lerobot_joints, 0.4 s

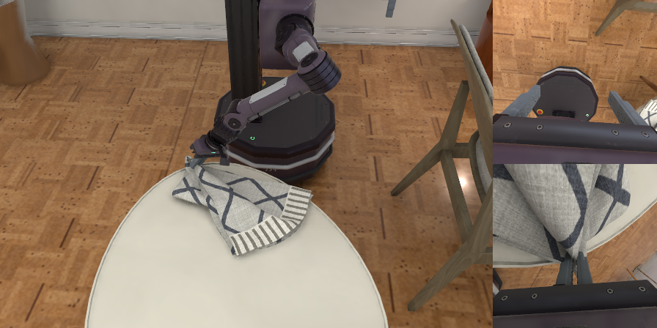R joints -42 116 -101 124 18 -8 -44, -242 -473 392, -57 -1 -82, -66 -59 47, 6. L joints 169 -2 -124 90 -49 79 -173, 372 -49 765, 0 0 -100, 0 -100 0, 110. Torso joints 215. Camera 86 -1522 1489, -10 69 -71, 99 11 -3
{"right_j1.pos": -42.3, "right_j2.pos": 115.6, "right_j3.pos": -101.3, "right_j4.pos": 124.3, "right_j5.pos": 17.9, "right_j6.pos": -8.2, "right_j7.pos": -43.7, "right_grip.pos": 5, "left_j1.pos": 168.6, "left_j2.pos": -1.6, "left_j3.pos": -123.8, "left_j4.pos": 89.8, "left_j5.pos": -48.9, "left_j6.pos": 78.7, "left_j7.pos": -172.5, "left_grip.pos": 100, "t1.pos": 214.7}

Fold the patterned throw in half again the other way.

{"right_j1.pos": -42.2, "right_j2.pos": 115.0, "right_j3.pos": -101.0, "right_j4.pos": 123.9, "right_j5.pos": 17.6, "right_j6.pos": -8.5, "right_j7.pos": -43.3, "right_grip.pos": 4, "left_j1.pos": 168.6, "left_j2.pos": -1.7, "left_j3.pos": -123.8, "left_j4.pos": 89.7, "left_j5.pos": -48.9, "left_j6.pos": 78.7, "left_j7.pos": -172.5, "left_grip.pos": 100, "t1.pos": 214.7}
